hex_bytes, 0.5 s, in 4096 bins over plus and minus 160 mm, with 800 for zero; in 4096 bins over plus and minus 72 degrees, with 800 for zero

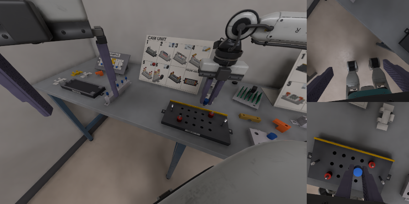R 224 293 323, 1 100 -1, 97 -1 -25, 21. L -159 153 175, 0 100 0, 90 0 44, 128. Base. Head -26 43. Camera 402, 0 68 73, 100 0 0

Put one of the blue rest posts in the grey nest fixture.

8DB4319627FF8027B6FFF800800800800800800000800800800800800
